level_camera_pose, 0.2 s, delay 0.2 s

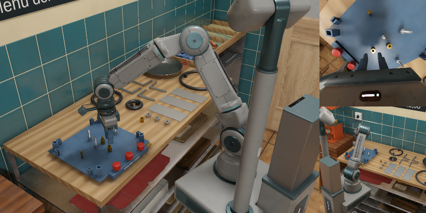R -196 762 997, 0 100 0, -40 0 91, 29. Base. Camera 845, 0 53 85, 100 0 0
R451690499500600500460500591029 B500500500

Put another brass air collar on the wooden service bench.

R451702499
